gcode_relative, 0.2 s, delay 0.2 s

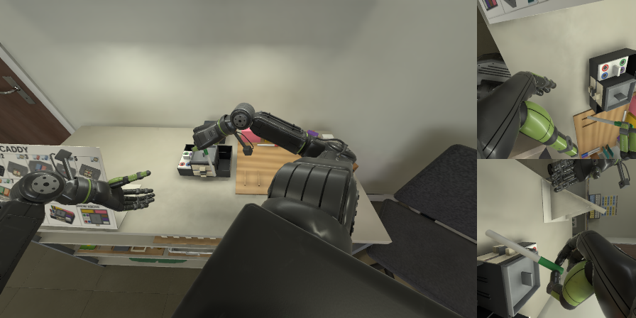R 432 -402 176, 58 -27 -77, 43 90 1, 2, tips 18 35 106, 18 57 108, 6 45 62, -10 42 56, -22 41 51. L 464 -177 178, -46 -85 -24, -28 -12 95, 96, tips 15 12 123, 21 -106 124, 4 -106 125, -13 -107 122, -28 -104 102. Base. Head -58 47. Camera 64 -71 620, 36 -58 -73, -85 -53 0

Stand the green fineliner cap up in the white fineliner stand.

T1 G91 G1 X30.7 Y4.6 Z19.3 A-5.0 B-3.8 C-7.7 S0.0
